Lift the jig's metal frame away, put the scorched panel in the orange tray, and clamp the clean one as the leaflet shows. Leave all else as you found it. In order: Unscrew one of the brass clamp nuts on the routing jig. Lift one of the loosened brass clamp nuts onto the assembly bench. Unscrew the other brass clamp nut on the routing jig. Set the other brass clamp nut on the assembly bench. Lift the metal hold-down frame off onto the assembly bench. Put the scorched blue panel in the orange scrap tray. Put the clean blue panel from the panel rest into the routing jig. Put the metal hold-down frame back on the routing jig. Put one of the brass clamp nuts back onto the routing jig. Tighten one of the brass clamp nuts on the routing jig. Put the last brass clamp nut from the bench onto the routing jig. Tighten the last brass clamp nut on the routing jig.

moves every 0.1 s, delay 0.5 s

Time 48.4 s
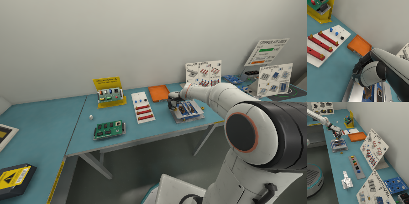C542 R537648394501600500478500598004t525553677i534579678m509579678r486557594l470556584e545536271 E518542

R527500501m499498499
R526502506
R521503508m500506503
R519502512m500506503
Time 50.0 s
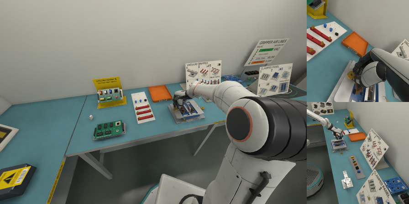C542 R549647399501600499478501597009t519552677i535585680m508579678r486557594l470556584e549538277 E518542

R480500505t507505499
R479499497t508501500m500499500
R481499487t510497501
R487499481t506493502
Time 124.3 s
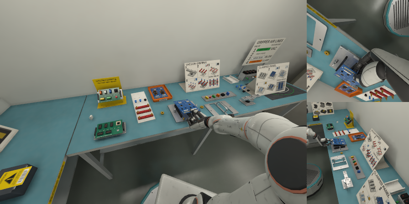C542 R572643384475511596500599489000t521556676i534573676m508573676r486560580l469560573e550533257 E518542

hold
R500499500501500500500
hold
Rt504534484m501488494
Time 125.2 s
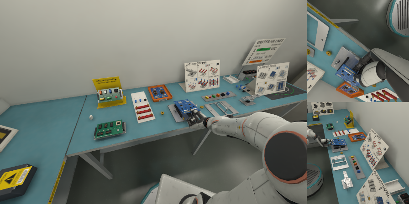C542 R573644384476509597501600491000t521556676i533574677m507573676r486561579l469560572e550533258 E518542

R500505499
R500506499498500500500
R500506499493500499500
R500505499489500497500
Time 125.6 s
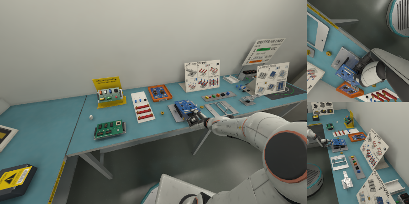C542 R573644384476509597501600491000t522557676i533574677m510573676r486561579l469560572e550533258 E518542

R500503499487500496500
R500502499487500497500
R500502500488500497500
R500502501487500497500
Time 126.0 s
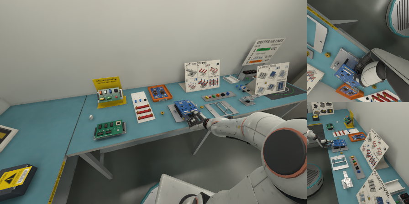C542 R573647384476512596502599488000t522557675i533574677m510573676r486561579l469560572e551533260 E518542

R499501501485500497500
R500500501485500496500
R501500501488500496500t503532486m497484492
R501500501491501497500
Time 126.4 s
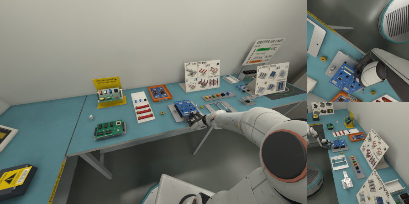C542 R573650383477531592506595470000t522558675i533574677m510574677r486561579l469560572e550533260 E518542

R500500500493501498500
R500500499495500499500
R500501499497500500500t504531486i497485493m500482490
hold
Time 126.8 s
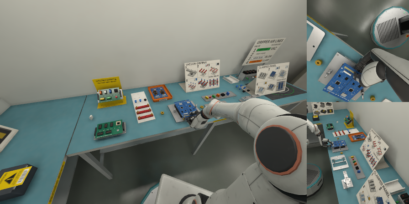C542 R573652383479550584511587451000t521558675i533575677m510576678r486561579l469560572e550534263 E518542

hold
R500501500499499500500
R500502501
R500502501
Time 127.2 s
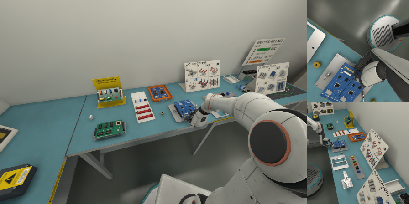C542 R573652384480557580513582445000t520558675i533576678m508577678r486561579l469560572e550534265 E518542

hold
hold
R501501499
hold
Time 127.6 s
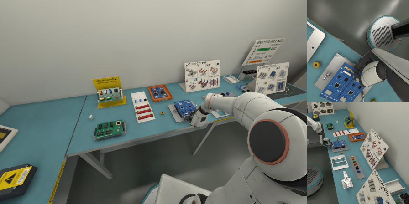C542 R573652384479557580513582445000t522558675i534576677m512576678r486561579l469560572e550534266 E518542

hold
R500500500498498500500m495481489
R500499501
R500499501499499500500
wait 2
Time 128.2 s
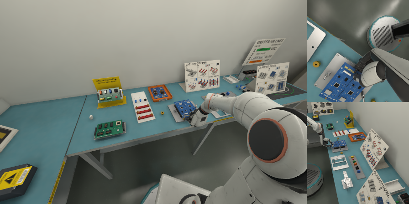C542 R573652384479557580513582445000t522558675i534576677m512576678r486561579l469560572e551534266 E518542

hold
Rt503530487m496480488
hold
hold
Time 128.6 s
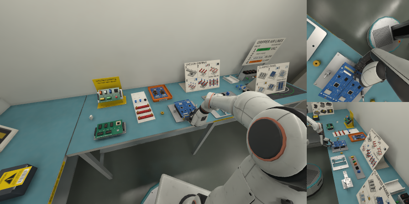C542 R573652384478557579514582445000t522558675i534576677m511577678r486561579l469560572e551534266 E518542

R500500500499499500500
R500500500499498500500
hold
hold
Rt503530487i497486494m494479487
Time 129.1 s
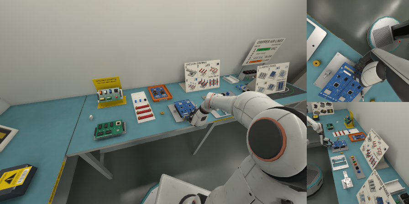C542 R573652384478557579514582445000t522558675i534576677m513576678r486561579l469560572e551534266 E518542

hold
hold
R499500499499499500500
R498500500499498500500
R499500500
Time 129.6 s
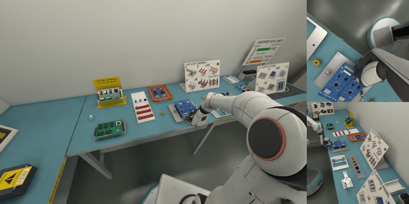C542 R573652384476557579515582445000t522558675i534576677m513576678r486561579l469560572e551535267 E518542

hold
hold
hold
hold
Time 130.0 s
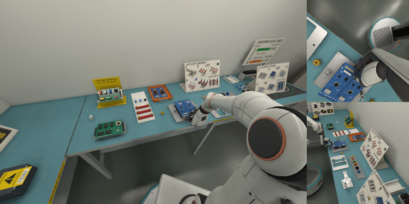C542 R572652384476557579515582445000t522558675i534576677m510576678r486561579l469560572e551535267 E518542

R502500499498499499500
R503501499497499499500
R502503500496499499500
R501503500496499498500
R500503500496500498500
R500505500496500498500
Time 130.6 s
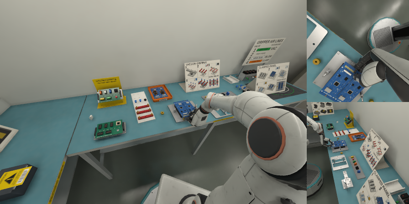C542 R573652385475558578516582445000t522558675i534576677m510576678r486561579l469560572e551535267 E518542

hold
Rt504529488i495483493
R501501500
hold
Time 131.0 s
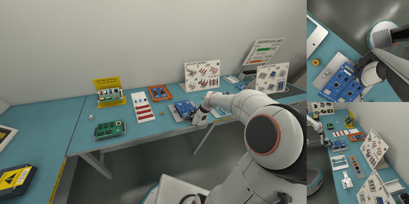C542 R573653385476561575517579442000t522558675i534577678m510576678r486561579l469560572e551535269 E518542

hold
Rt502515495i499491497m498489494
Rt501500500i501500500m500499500
Rt500499500i500501500m500501500
Rt500499500i499501500m501502500
Rt500499499i499501499m500502499
Rt501498499i500502499m500502499
Rt501493500i500507499m500508499r500500504l501497503
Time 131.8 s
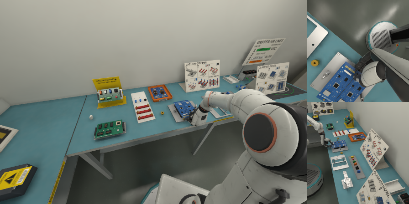C542 R573654385476562575518579441000t521558675i534578678m509577678r486561579l469560572e552535270 E518542

R500500501499500500500t501491501i500506500m500507500r500498505l500498504
R500500500t501490502i500503501m499508501r500497510l501497508
Rt500497502m499508503l500499505
R500501496t500501501r500500505
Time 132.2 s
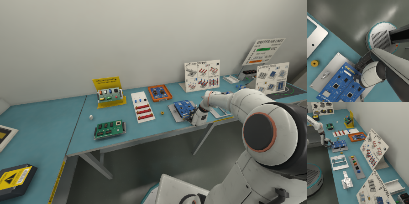C542 R573654385476563574518578440004t520555675i533580678m510579678r486561579l469560572e552535270 E518542

R501501491m500508503r500500503l501500502
R503500485m500508503r500500503l501500502
R506498480m501507502r500500503l501500502
R507488480497501499500r500500502l500500503
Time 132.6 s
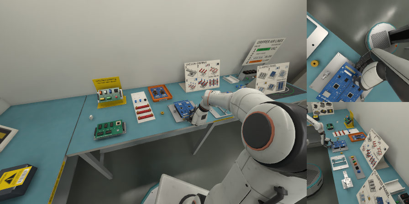C542 R573654385476564573518577439018t521545676i533586678m509582676r486558587l469556579e552536271 E518542

R506472486492503497500m500498499
R510468496489501495500t500499500i500501500m500496499r500499501
R518476507490494494500l501499501
R525487515491488494500t500498500i500502500m500499500
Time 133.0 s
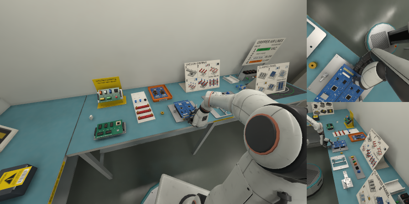C542 R574654380476564573518577439019t521547677i533585678m508589679r486558592l470556582e551534266 E518542

R528491517492485494500
R527492517493484494500t500498500i500502500m500501500
R526491517493484494500
R525490517493485494500t500498500i500502500m500502500
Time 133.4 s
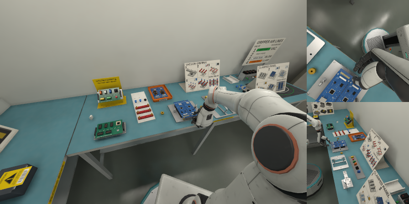C542 R579644375480573566522568430019t521547677i533586678m509588678r486557594l469556584e551534266 E518542

R525491516493485494500
R526492516494485494500t500498500i500502500m500502500
R526492517494484494500
R526492517494484493500t500498500i500502500m500502500
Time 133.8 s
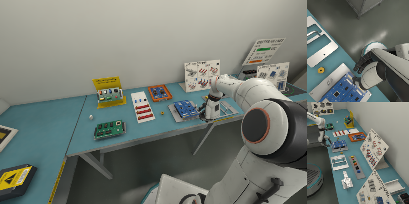C542 R590641381473582550543557430022t521545677i533588678m509588678r486557594l470555585e556539278 E518542

R525493517495485493500t500499500
R525494516496485493500
R525496514497484493500
R525499514497484492500
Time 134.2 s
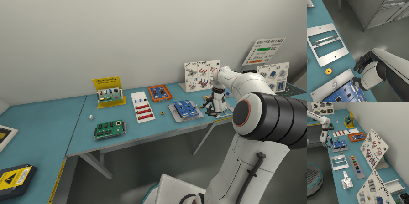C542 R601638387470589534563545437026t521543677i533590678m509590678r486557594l470555585e561545289 E518542

R526500514498484492500
R526501514499483492500
R526502514500483493500
R525503514500484493500
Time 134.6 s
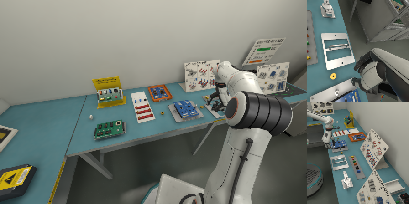C542 R612636393472594518581533451028t521542677i533591678m509592678r486557594l470555585e564551298 E518542

R526503513500484492500
R526503513501484492500
R526504513501483492500
R526505513501483492500
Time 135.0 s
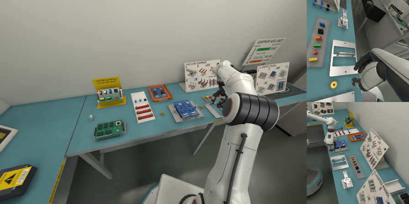C542 R624637398479597507594522473028t521542677i533591678m509592678r486557594l470555585e567556302 E518542

R526504513501484492500
R521505510501487494500
R513509505501491496500
R507510502502495497500
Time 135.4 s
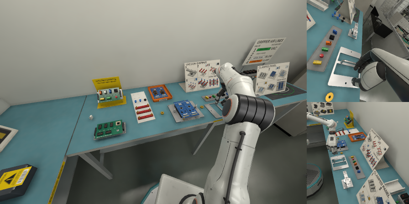C542 R636639403488599501599512497028t521542677i533591678m509592678r486557594l470555585e570559304 E518542

R504507501502497498500
R502504501
hold
hold
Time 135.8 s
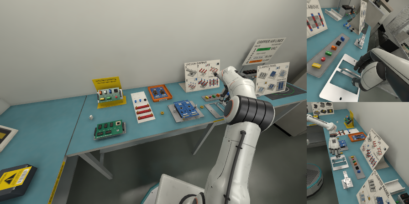C542 R647642408497600498598504519028t521542677i533591678m509592678r486557594l470555585e573561305 E518542

hold
hold
R501506500500499499500
R501512500
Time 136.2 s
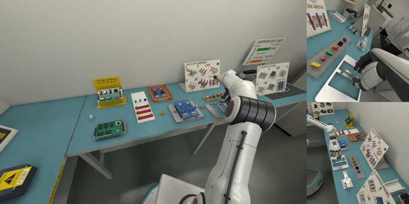C542 R649645409499600499597501523028t521542677i533591678m509592678r486557594l470555585e574561305 E518542

R501516500
R501513500
R501507500
hold
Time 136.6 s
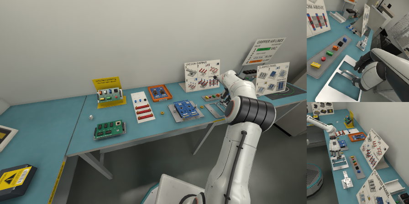C542 R649646409499600500597501524028t521542677i533591678m509592678r486557594l470555585e574562305 E518542

R500498499
Rt500503500i500497500m500496500
Rt500505500i500494500m500494500
Rt500505500
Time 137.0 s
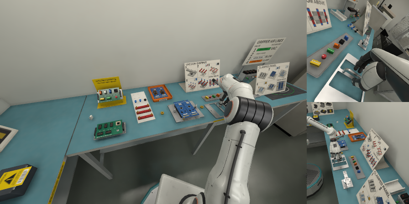C542 R649652409500600499597501524028t521542677i533591678m509592678r486557594l470555585e574563307 E518542

Rt500505500i500494500m500494500
Rt500504500i500494500m500494500
Rt500504500i500494500m500494500
Rt500501499i500499499m500499499
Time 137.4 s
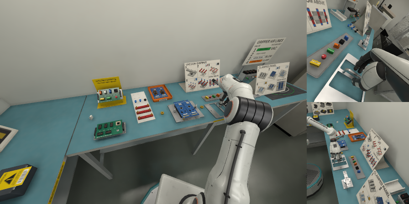C542 R650652409500600500597500524023t521544677i533589678m509588678r486557594l470555585e574563307 E518542

Rt501510497i499496498m500496498r500501498l500501498
Rt503524491i498491495m499491494r500500496l501500496
R500499499t504537484i497484493m499484491r500500496l501500496
Rt505539482i497482492m499482490r500500496l501501496
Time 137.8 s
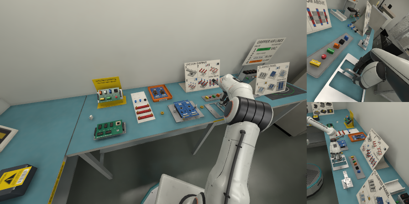C542 R650652409500600500597500524011t521549677i533581678m509581678r486557594l470555585e574563307 E518542

Ri497482493r500500496l501501496
Rr500500496
Rr500501496l500501497
Rr500501496l500501497
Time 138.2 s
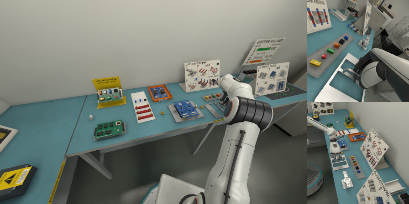C542 R649652409500600499597501524005t521552675i533579676m509579676r486557591l470555581e574563307 E518542

hold
Rr499501496l500501497
R499497499
R499496499
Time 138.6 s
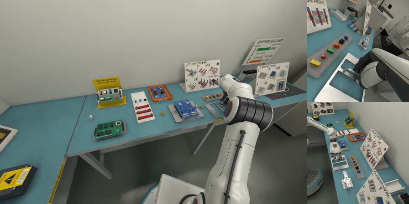C542 R650652409500600500597500524005t522553675i533579677m511579676r486557586l470557577e574563306 E518542

Rt504537483r500502498l500501498
hold
hold
R500479499r499502499
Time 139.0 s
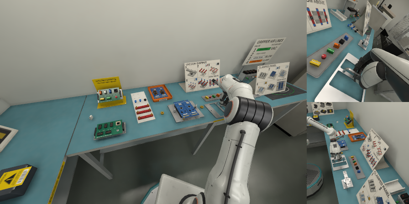C542 R649652409500600500597500524005t522553675i533579677m511579676r486558581l470558574e574563306 E518542

R501462498t504536484m497483491
R501453499
R497457498
R481465498
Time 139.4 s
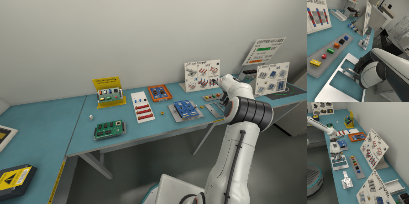C542 R649652409500600500597500524005t522553675i533579677m511579676r486560580l469559572e574563306 E518542

R463475496
R449487495
R445496495
R444498495
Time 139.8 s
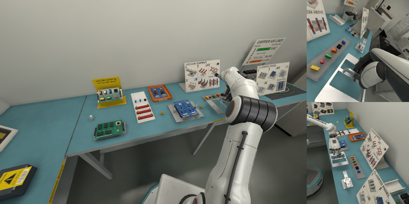C542 R649635409500600500597500524005t522553675i533579677m510579677r485561579l469559572e573560304 E518542

R443497496
R444496494
R444498493
R444499493
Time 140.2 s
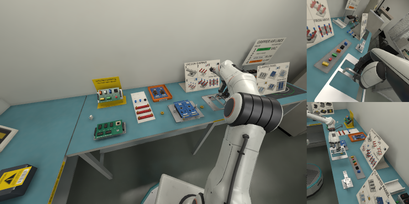C542 R630629408500600500597500524005t522553675i533579677m510579676r485561579l469559572e564552298 E518542

R444500493
R444500494
R445499494
R453503495
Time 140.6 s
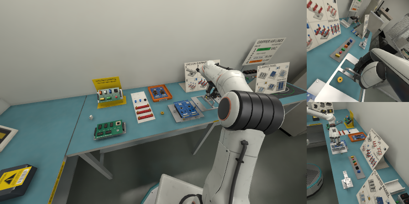C542 R606629406501600500597499524005t522553675i533579677m510579676r485561579l469559572e554546293 E518542

R464506496
R475507497
R484503497
R492499497
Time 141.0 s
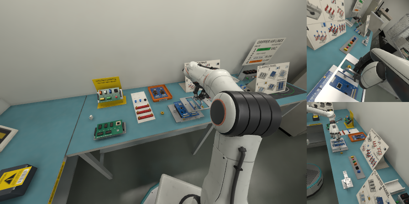C542 R581629404501600500597499524005t522553675i533579677m510579677r485561579l469559572e546543289 E518542

R497498498
hold
hold
hold
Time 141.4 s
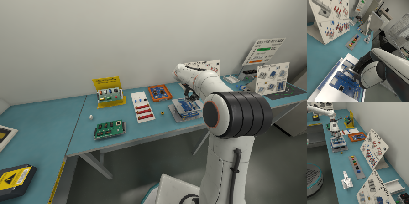C542 R569632403500600500597500524005t522553675i533579677m510579677r485561579l469559572e543543290 E518542

hold
hold
R501498498
hold
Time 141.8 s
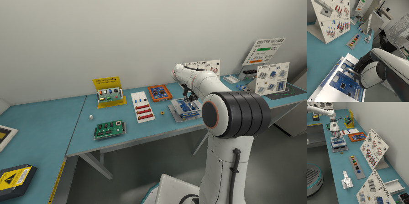C542 R568632403500600500597500524005t522553675i533579677m510579676r485561579l469559572e542543290 E518542

hold
hold
R500502499
R499505500
R499504499
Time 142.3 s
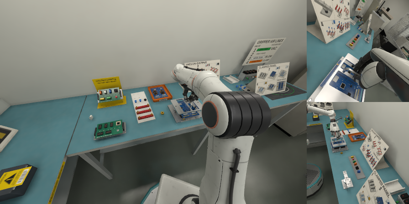C542 R568633403500600500597500524005t522553675i533579677m510579677r485561579l469559572e542543290 E518542

R500500498t504535485
R500500498
R500502499
R500503499
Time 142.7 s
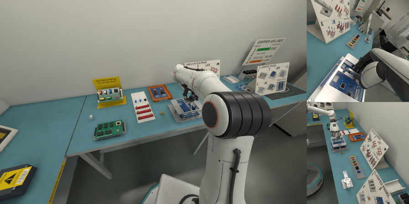C542 R568634403500600500597500524005t522553675i533579677m510579677r485561579l469559572e542544290 E518542

R501502499
R501500499
hold
hold
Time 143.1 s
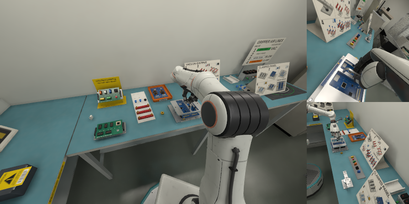C542 R568636403500600500597500524005t522553675i533579677m510579676r485561579l469559572e542544291 E518542

R501499499
R502501499
R503503500
R503503500
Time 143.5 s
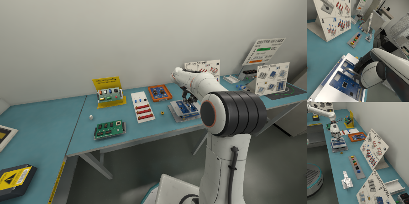C542 R568638403500600500597500524005t522553675i533579677m510579676r485561579l469559572e542544291 E518542

R500501497
R498499495t504534485i497483493m497483492
R499499498
R503500502
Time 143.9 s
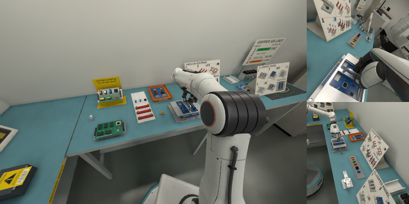C542 R568639403500600499597500524005t522553675i533579677m510579676r485561579l469559572e542545292 E518542

R502500500
R499499497t504533486m499484492
R499500497
R500499499
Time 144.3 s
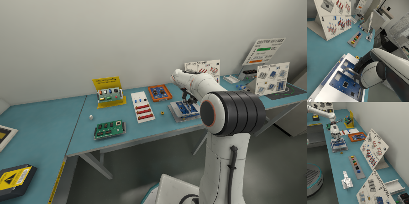C542 R568640403500600500597500524005t522553675i534579677m509579677r485561579l469559572e542544292 E518542

R501499499t504532486i496484493m499485492
hold
hold
R501499498t503525490i498488495m500489494
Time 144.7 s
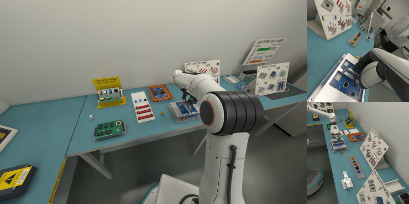C542 R568641403500600500597500524005t522553675i534579677m508579677r485561579l469559572e542545292 E518542

Rt501509497i500496498m500496498
Rt500499500i500501500m500501500
Rt500499500i500501500m500501500
R501499499t500499500i500502500m500502500
Rt500498500i500502500m500502500
Rt500495500i500506500m500506500r500499502l500499502
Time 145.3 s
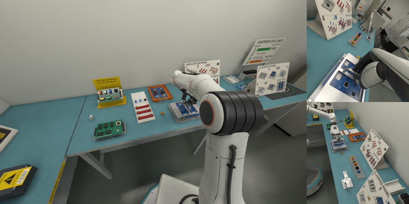C542 R568642403500600500597500524006t521552675i533579677m508579677r485561579l469559572e542545292 E518542

Rt500488501i500512501m500512501l501496504
Rm501512501r500497509l500499506
Ri501508501r500498506l502497506
Rr500496506l501499507
Rr500498505l501499506
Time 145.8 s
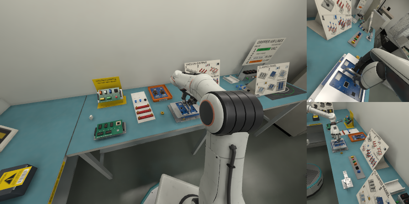C542 R568642403500600500597500524012t521549676i533582677m508582677r485561579l469559572e542545292 E518542

R501496498
R502482499500499500500r500500503
R505468499500497500500m500501500r500501502l501500501
R511469501500490500500r500501502
